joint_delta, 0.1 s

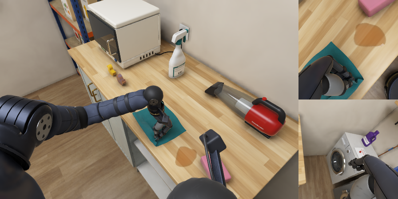R joints 111 7 -92 89 -106 86 -97, 546 74 1253, 0 0 -100, 100 0 0, 96, tips 15 -12 123, 21 106 124, 4 106 125, -13 107 122, -28 104 102. L joints -12 37 28 108 43 -101 20, 333 468 930, -40 -31 -86, -77 -39 50, 0, tips 14 -48 123, 22 -53 126, 4 -53 127, -12 -47 122, -27 -49 110. Torso joints 818. Camera 410 14 1651, -14 67 -73, 99 15 -5

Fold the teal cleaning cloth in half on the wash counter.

R500501500502500500501500 L542549455426551480512500t505471483i496523490m501512494r500500500l500500500
